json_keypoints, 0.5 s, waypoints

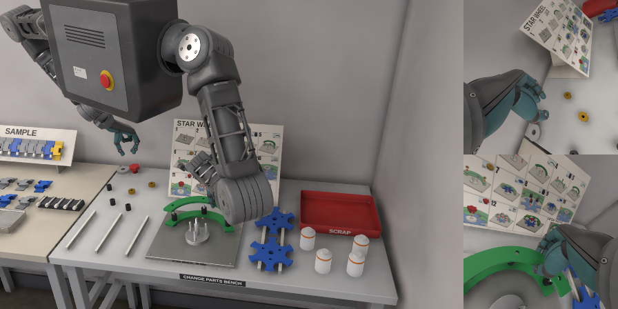R 228 -118 85, -1 7 -100, 100 0 -1, 24, tips 15 27 124, 24 66 125, 7 66 125, -10 42 56. L 221 320 141, 0 0 -100, -94 34 0, 25, tips 15 -27 124, 24 -67 126, 7 -67 125, -10 -40 66. Base. Camera -622 -822 860, 70 53 -48, 60 -80 0
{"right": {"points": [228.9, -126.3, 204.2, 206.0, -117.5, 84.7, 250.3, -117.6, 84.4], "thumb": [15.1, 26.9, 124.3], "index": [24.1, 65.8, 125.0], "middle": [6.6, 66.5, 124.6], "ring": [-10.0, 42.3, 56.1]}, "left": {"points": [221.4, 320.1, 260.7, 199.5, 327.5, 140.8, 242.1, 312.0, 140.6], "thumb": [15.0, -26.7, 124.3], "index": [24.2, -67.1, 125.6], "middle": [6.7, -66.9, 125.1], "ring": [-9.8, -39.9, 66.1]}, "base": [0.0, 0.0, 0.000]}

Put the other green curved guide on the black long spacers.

{"right": {"points": [229.6, -127.0, 198.7, 213.8, -117.0, 79.3, 243.5, -117.0, 79.0], "thumb": [17.8, 54.7, 114.3], "index": [21.6, 53.4, 121.0], "middle": [5.8, 52.8, 119.0], "ring": [-9.9, 41.9, 56.6]}, "left": {"points": [221.4, 320.1, 260.7, 199.5, 327.4, 140.8, 242.1, 312.0, 140.6], "thumb": [15.1, -26.7, 124.3], "index": [24.2, -67.0, 125.6], "middle": [6.6, -67.6, 125.2], "ring": [-9.8, -39.8, 65.3]}, "base": [-0.1, 0.1, 0.000]}
